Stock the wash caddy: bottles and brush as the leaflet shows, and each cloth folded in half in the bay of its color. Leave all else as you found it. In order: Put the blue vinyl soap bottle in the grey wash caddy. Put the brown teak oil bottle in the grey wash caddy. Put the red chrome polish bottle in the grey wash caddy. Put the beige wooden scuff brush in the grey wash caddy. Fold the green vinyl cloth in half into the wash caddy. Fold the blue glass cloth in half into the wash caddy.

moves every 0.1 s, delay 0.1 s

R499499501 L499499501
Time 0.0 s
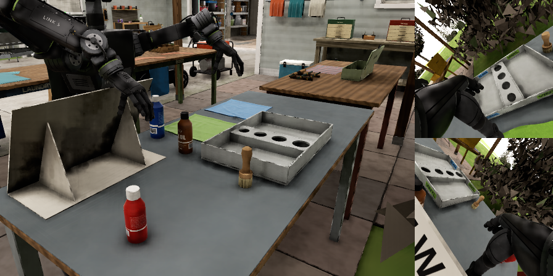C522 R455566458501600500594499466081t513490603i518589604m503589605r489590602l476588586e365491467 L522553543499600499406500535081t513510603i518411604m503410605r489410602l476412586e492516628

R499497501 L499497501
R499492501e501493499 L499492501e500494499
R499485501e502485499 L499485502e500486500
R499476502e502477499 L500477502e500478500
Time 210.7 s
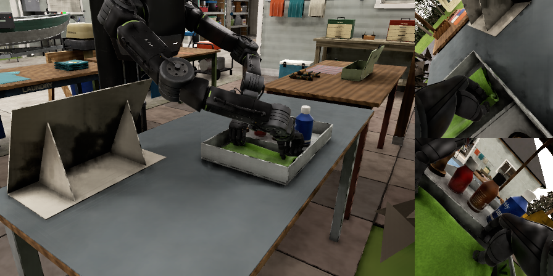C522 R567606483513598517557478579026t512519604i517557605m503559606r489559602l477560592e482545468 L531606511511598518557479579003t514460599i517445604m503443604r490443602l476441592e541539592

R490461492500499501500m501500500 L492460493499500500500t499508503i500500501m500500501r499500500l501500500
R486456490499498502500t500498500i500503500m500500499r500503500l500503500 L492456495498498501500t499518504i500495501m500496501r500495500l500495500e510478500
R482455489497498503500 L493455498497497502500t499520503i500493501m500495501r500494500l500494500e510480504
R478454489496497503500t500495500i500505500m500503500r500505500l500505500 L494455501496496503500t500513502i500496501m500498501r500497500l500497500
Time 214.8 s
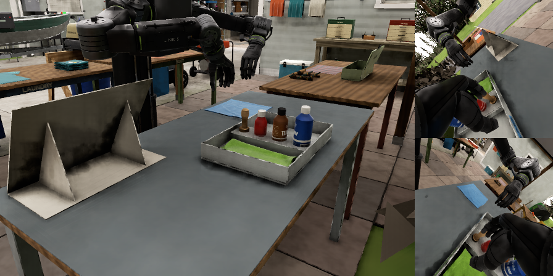C522 R513558511500600501550499587049t512509604i518570605m503570605r490571602l477572592e432518473 L543558562500600501548500588049t512492605i517430605m503430605r489429602l476428592e558520656

B481569477
B481566477
B482563478
B484557481
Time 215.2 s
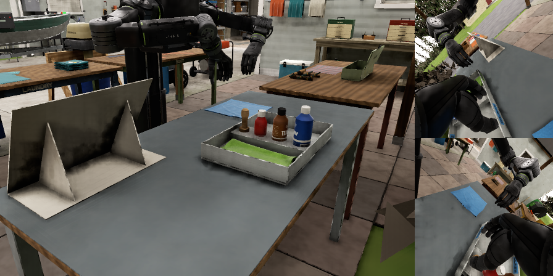C522 R513557535500600500556500583049t512509604i518570605m503570605r490571602l477572592e429518503 L546558585500600500553500585049t512492605i517430605m503430605r489429602l476428592e567520677

B486550483
B488542486
B490533489
B493522492
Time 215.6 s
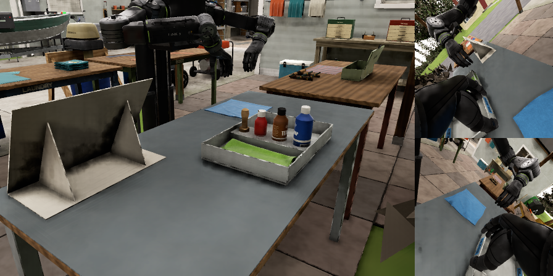C522 R514558555500600500560500580049t512509604i518570605m503570605r490571602l477572592e429518528 L550558603500600500558500582049t512492605i517430605m503430605r489429602l476428592e577520694

B496512496
hold
hold
hold
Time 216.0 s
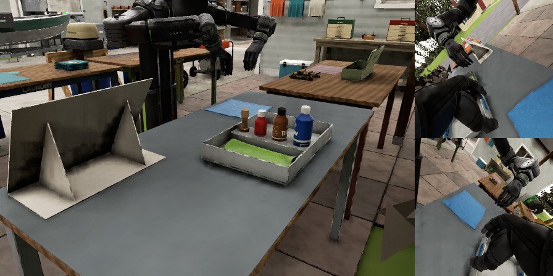C522 R514558559500600500561500579049t512509604i518570605m503570605r490571602l477572592e429518532 L551558606500600500559500581049t512492605i517430605m503430605r489429602l476428592e578520696

hold
hold
hold
hold
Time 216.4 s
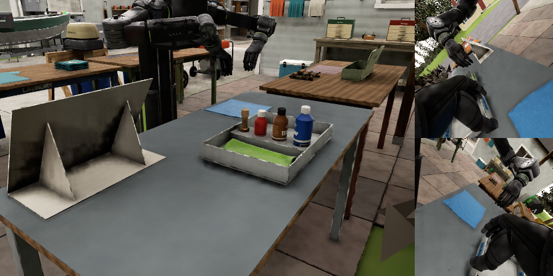C522 R514558558500600501561499579049t512509604i518570605m503570605r490571602l477572592e429518532 L551558606500600501559500581049t512492605i517430605m503430605r489429602l476428592e578520697

hold
R499501505 L500500501
R499502512 L501501503
R498506522 L503503504
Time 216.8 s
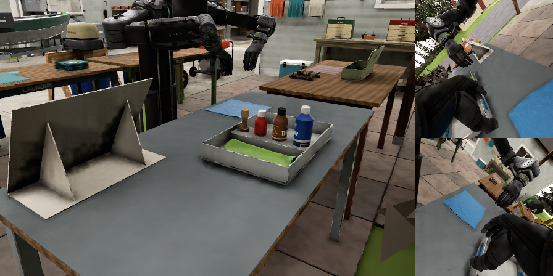C522 R514558559500600501561499579049t512509604i518570605m503570605r490571602l477572592e429518532 L551558606500600501559500581049t512492605i517430605m503430605r489429602l476428592e578520697

R498510531 L505504506
R497514540501500499500 L506506507499501501500
R498516546 L507508508
R497518550501499499500 L508511509
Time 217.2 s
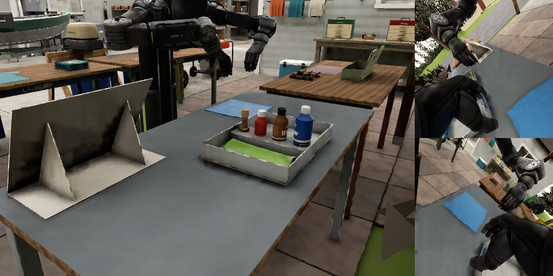C522 R514561567500600500561500579049t512509604i518570605m503570605r490571602l477572592e430519532 L552560607500600500559500581049t512492605i517430605m503430605r489429602l476428592e578520698

R498519551 L508513510
R499520551 L508515510500501500500
R500519551 L508516509
R500521551501500499500 L507518509
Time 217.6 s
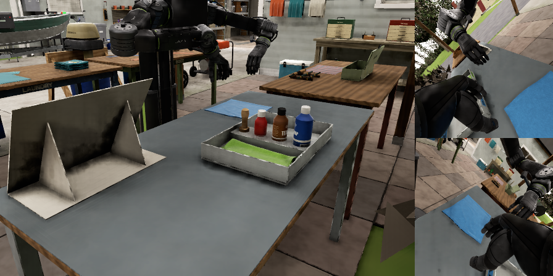C522 R513568585501600501560499580049t512509604i518570605m503570605r490571602l477572592e435526533 L555564610499600500560501580049t512492605i517430605m503430605r489429602l476428592e577523702

R500523550 L505520508499500501500
R502524549 L504520509
R503524548 L504520509
R506524548 L504520510
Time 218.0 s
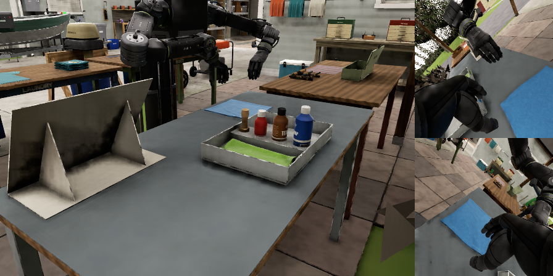C522 R513575599501600502560498580049t512509604i518570605m503570605r490571602l477572592e441533535 L557570612498600499560502580049t512492605i517430605m503430605r489429602l476428592e576525704

R508524547 L503521510500501500500
R509525546e531531522 L502523509
R509526546e530530524 L501525508
R509527544 L502528507
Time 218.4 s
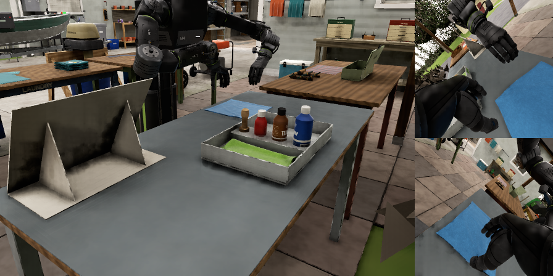C522 R516584616501600502560498580049t512509604i518570605m503570605r490571602l477572592e454546544 L558578616498600499561502579049t512492605i517430605m503430605r489429602l476428592e574528707

R509528543 L502531508
R509528543 L503533508
R510529544 L503536508
R510530544 L502538508e495512500
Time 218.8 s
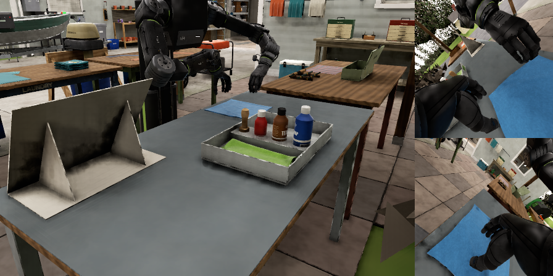C522 R520593631501600502560498580049t512509604i518570605m503570605r490571602l477572592e462556554 L560589618497600499561502579049t512492605i517430605m503430605r489429602l476428592e572532708

R510531542 L502539507
R509527536 L501536507
R509523529 L500530506
R507516521 L499522504
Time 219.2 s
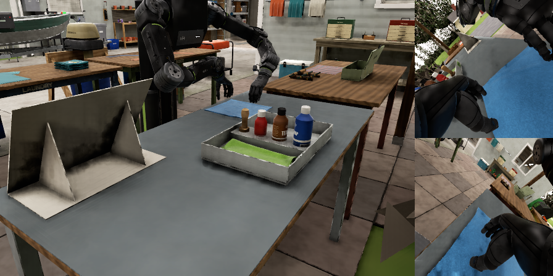C522 R523603644501600502560498580049t512509604i518570605m503570605r490571602l477572592e467563565 L561601620497600499561503579049t513492605i517430605m503430605r489429602l477428592e570536708

R505510514 L500514502
R502505507 L500508501
R500502503
hold
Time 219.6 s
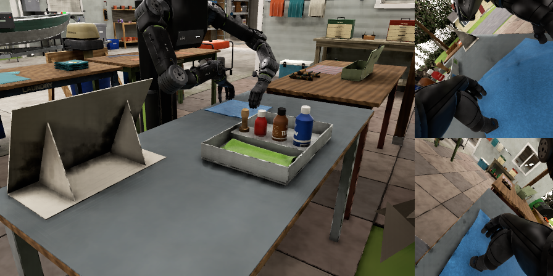C522 R525607649501600502560498580049t512509604i518570605m503570605r490571602l477572592e468565568 L561606621497600499561502579049t513492605i517430605m503430605r489429602l477428592e570538708

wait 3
R498500499
L498499499
R498500499
hold
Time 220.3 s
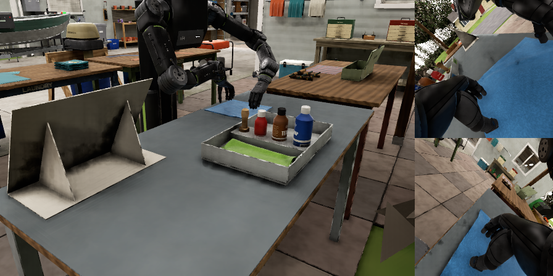C522 R525607649502600502560498580049t512509604i518570605m503570605r490571602l477572592e468565568 L561606621498600499561502579049t512492605i517430605m503430605r489429602l476428592e570538708

hold
hold
R499501500 L499500500
R499502501 L499502500
R500505502501499500500 L499505500
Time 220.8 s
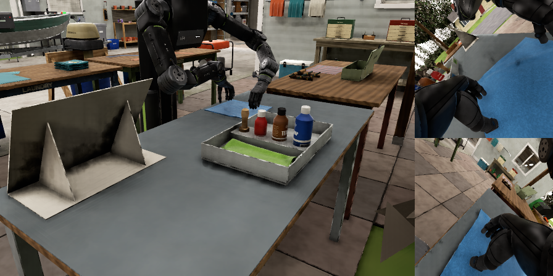C522 R525607649502600502560498580049t512509604i518570605m503570605r490571602l477572592e468565568 L561607621498600499561502579049t512492605i517430605m503430605r489429602l477428592e570538708

R500508503 L499508500
R500510503 L499511500500499499500
R499512503 L498512500
R499511503 L498511500
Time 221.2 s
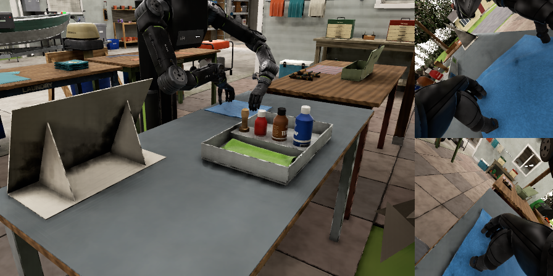C522 R525610650501600503560497580049t512509604i518570605m503570605r490571602l477572592e468566569 L561609621498600499560502580049t513492605i517430605m503430605r489429602l477428592e569539707

R499510502 L499508500
R499506502 L500506500
R499504501 L500504500
Rt501500500
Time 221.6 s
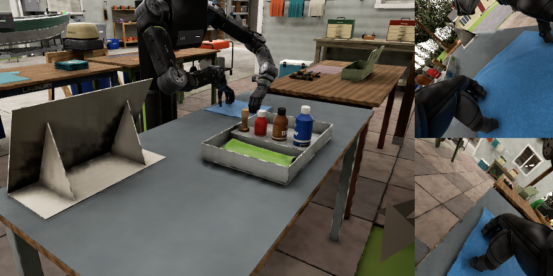C522 R525613650502600503560497580050t512508604i518570605m503570605r490571602l477572592e468566570 L561612621498600499560502580049t513492605i517430605m503430605r489429602l477428592e568541707

hold
hold
Rt501505500i500498500m500499500r500495500l500495500 Lt500496500i500502500m500501500r500505500l500505500
R499503500t502515499i500492500m500496500r500494500l500494500 L500502501t501485498i500507499m500504499r500506500l500506500
R499504500t503530494i500485498m501492499 Lt502471494i500515498m500508499
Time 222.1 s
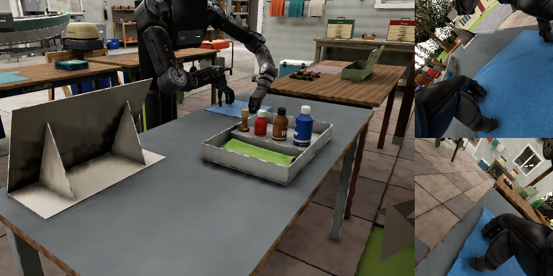C522 R525613650502600502560497580048t512508604i517568605m503570605r490567602l477568592e468566570 L561612621499600499560502580046t513490604i518432605m503430605r489433602l477432592e568541707

Rt505544485i500478495m501487497r500497500l500498500 L499503500t504457484i500523495m500513497r500504500l500503500
Rt505542483i500479494m500486497r500495500l500496500 Lt504464485i499521495m500514497r500506500l500505500
R499503500t503519492i500486496m500488498r500491500l500491500 Lt501486494i499513497m500511498r500509500l500508500
Rt500501502i499491499m500493500r500491500l500491500 Lt499501502i500508499m500506500r500509500l500509500
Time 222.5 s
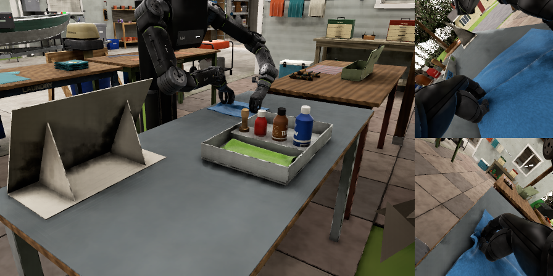C522 R525613650502600503560497580001t515542596i518554603m503557603r490561602l477562592e467567571 L561613621498600499560502580000t515458596i517446603m503445602r489440602l476439592e568541706

Rt499495504i499494500m500497501r500492500l500492500 Lt499506504i500505499m500502501r500507500l500507500
Rt499493504i500495500r500494500l500494500 Lt499508505i500504500m500501502r500505500l500505500
Rt499493504i500497500m500499501r500497500l500497500 Lt499508504i500503500m500500501r500502500l500502500
Rt499487504i500502500m500503501r500503500l500503500 Lt499511504i500498501m500497501r500497500l500497500
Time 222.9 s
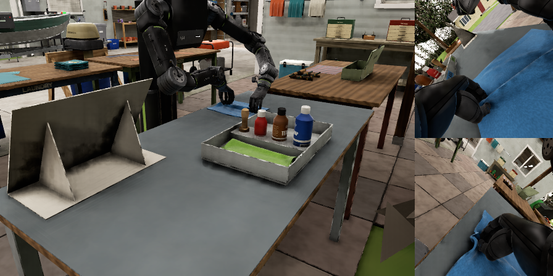C522 R525613651502600503560496580002t514539599i517553604m503554604r490553602l477554592e468567571 L561613621498600498560502580006t514464601i517447604m503446604r489447602l476446592e568541706

Rt499481505i500507501m500506502r500508500l500508500 Lt499515503i500493501m500493501r500492500l500492500
Rt499482503i500509501m500507501r500508500l500508500 Lt499515502i500492501m500492501r500491500l500491500
Rt500484502i500509501m500507501l500507500 Lt499514502i500491501m500493501
Rt500484502i501509501m500507501 Lt499513501i500491501m500494501
